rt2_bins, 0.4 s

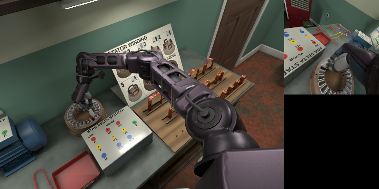R 448 -421 130, -18 17 -97, 63 78 2, 2, tips 13 28 104, 14 47 106, 6 37 57, -8 35 51, -18 34 46. Base. Camera 210 3 674, 1 -67 -74, -100 3 -4

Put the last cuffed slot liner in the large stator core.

0 131 128 115 129 129 131 254 128 128 128 128 128 128 128 128 128 128 128 128 128 128 128 128 128 128
